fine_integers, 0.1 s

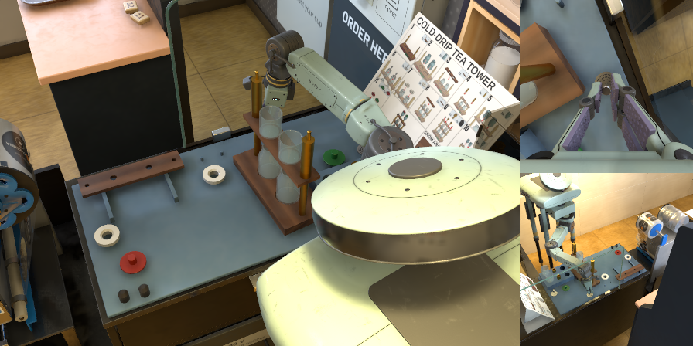R 819 -233 65, 8 12 -99, 84 -55 0, 13. Base. Camera -127 382 1111, 57 -35 -74, -53 -85 0
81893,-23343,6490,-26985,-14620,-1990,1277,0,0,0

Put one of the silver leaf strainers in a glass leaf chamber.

81867,-23385,6990,-26980,-14624,-2000,703,-18,6,0
